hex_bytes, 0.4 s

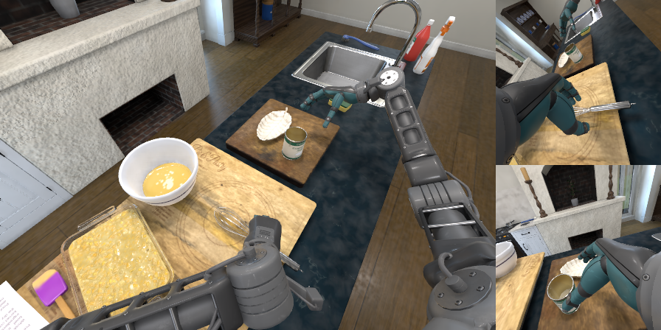R 225 485 584, -62 69 -36, -52 -2 86, 95, tips 15 -8 124, 21 101 126, 4 102 125, -13 101 122. L 38 512 154, -7 100 2, -20 1 -98, 50, tips 15 -14 124, 21 -80 125, 4 -79 125, -12 -80 122. Base. Head -41 53. Camera 670, 0 80 61, 100 0 0

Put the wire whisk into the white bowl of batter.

8417FE78B8017FF80502A800800800800800800800800800800800800A7678B9CC8207CAB59797800800800800800800800800800800800800800800800800800
